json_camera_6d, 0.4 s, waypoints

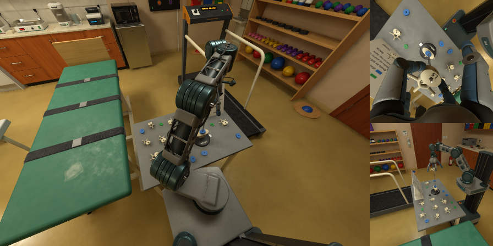R 133 -113 682, 3 69 73, -93 29 -23, 46, tips 0 -32 157, 97 0 156, 0 33 157, -97 0 156. Base. Head -22 52. Camera 855, 0 -62 -78
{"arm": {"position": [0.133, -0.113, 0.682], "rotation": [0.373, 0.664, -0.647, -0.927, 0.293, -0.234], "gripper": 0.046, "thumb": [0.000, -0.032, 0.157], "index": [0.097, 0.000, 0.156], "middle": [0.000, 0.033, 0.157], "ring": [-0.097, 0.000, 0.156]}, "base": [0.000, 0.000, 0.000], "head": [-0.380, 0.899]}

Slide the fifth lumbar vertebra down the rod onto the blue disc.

{"arm": {"position": [0.133, -0.110, 0.686], "rotation": [0.373, 0.665, -0.647, -0.927, 0.292, -0.234], "gripper": 0.031, "thumb": [0.000, -0.021, 0.153], "index": [0.098, 0.000, 0.156], "middle": [0.000, 0.014, 0.150], "ring": [-0.097, 0.000, 0.156]}, "base": [0.000, 0.000, 0.000], "head": [-0.379, 0.899]}
